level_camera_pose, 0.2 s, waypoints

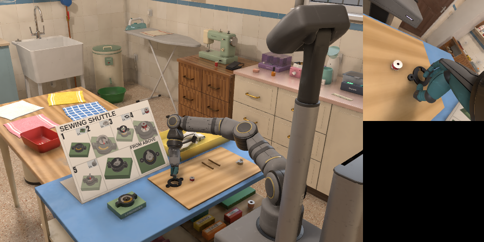R -20 809 1248, 0 100 0, -14 0 -99, 12, tips 14 22 91, 14 57 91, 5 36 62. Base. Camera 833, 0 41 91, 100 0 0
R495702562500600500486500401012t500500500i500500500m500500500 B500500500

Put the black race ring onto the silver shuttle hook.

R494706561500600501486501401012 B500499500
